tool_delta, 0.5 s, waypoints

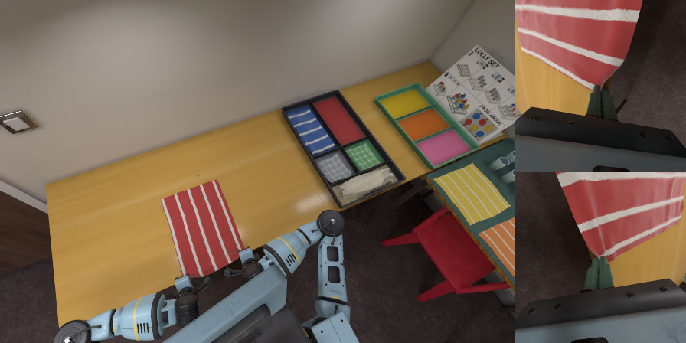R -9 1102 201, -23 83 51, -34 -56 76, 2. L -223 1102 106, -22 83 51, 33 55 -76, 2. Base. Camera 1943, 4 89 46, 100 -4 0

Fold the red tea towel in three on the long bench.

R501497499500500500498 L500503500500500500498 B500500500
